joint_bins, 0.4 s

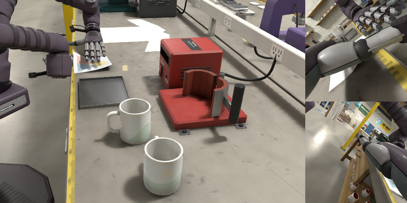R joints -18 65 46 95 15 43 -95, 255 319 835, -34 31 -89, -66 60 46, 32, tips 61 118 82, 27 160 110, 4 170 117, -18 161 111, -42 137 96. L joints -36 -50 -75 118 -6 62 -94, 274 484 852, 27 -24 -93, -62 70 -36, 114, tips 139 3 33, 27 -160 110, 4 -171 116, -18 -158 115, -41 -136 96. Torso joints 425. Camera 1119 -381 1366, -45 74 -50, 84 54 3

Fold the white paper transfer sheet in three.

128 128 128 128 128 128 128 71 128 128 128 128 128 128 128 128 128 128 128 128 128 128 128 125 128 126 125 127 128 129 255 128 128 128 128 128 128 128 128 128 128 128 128 128 128 128 128
